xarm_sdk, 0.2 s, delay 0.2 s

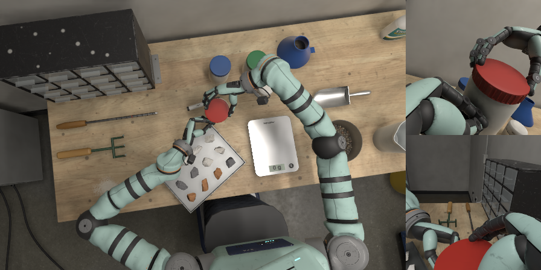R 537 58 221, -57 35 -74, 47 88 6, 64, tips 12 2 105, 18 75 106, 3 81 105. L 505 79 158, 13 -93 -34, -99 -13 -2, 0, tips 11 -41 102, 18 -38 104, 3 -40 104. Camera 384 138 1047, 10 -3 -99, -14 -99 1
right.set_servo_cartesian([537.3, 57.9, 220.6, 175.6, -42.0, 154.8])
right.set_gripper_position(674)
right.move_thumb(12.3, 1.5, 104.8)
right.move_index(17.8, 74.6, 106.3)
right.move_middle(3.1, 81.5, 105.2)
left.set_servo_cartesian([505.4, 79.1, 158.4, -177.2, -70.3, -85.0])
left.set_gripper_position(0)
left.move_thumb(11.1, -40.7, 102.1)
left.move_index(17.9, -38.4, 103.7)
left.move_middle(3.0, -39.7, 103.8)

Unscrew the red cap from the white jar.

right.set_servo_cartesian([533.5, 58.4, 214.7, 173.2, -52.8, 144.4])
right.set_gripper_position(519)
right.move_thumb(14.2, 36.7, 99.7)
right.move_index(16.6, 56.7, 105.2)
right.move_middle(4.5, 64.4, 104.0)
left.set_servo_cartesian([486.9, 101.7, 154.6, -177.5, -70.4, -86.4])
left.move_thumb(17.0, -65.4, 87.2)
left.move_index(15.1, -22.1, 93.9)
left.move_middle(4.4, -31.2, 98.7)
